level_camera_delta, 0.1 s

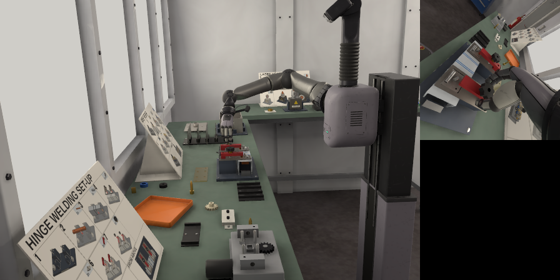R 66 436 1657, 0 100 1, -23 1 -97, 40, tips 13 13 105, 20 66 106, 5 66 105, -8 34 55. Base. Camera 1403, -1 25 97, 100 5 0

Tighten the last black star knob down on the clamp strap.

R499500498498435500491t500505500i500494500m500496501r500500500 B500500500
